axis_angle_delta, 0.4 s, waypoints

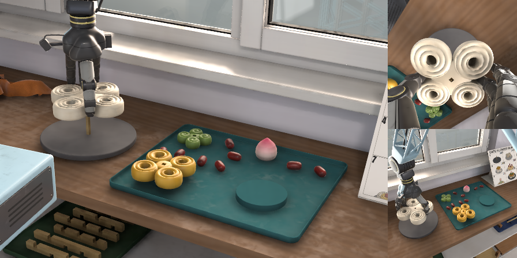R 733 145 120, 0 0 -100, 82 57 0, 116, tips 0 -73 176, 30 94 176, 0 66 178, -30 95 176. Camera -548 -597 716, 85 31 -42, 35 -94 2

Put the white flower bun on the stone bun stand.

position: 0.0 0.0 -0.8; gripper: 10.2; thumb: 0.0 1.2 0.2; index: 0.0 0.0 -0.1; middle: 0.0 -1.9 0.1; ring: 0.0 0.0 0.0
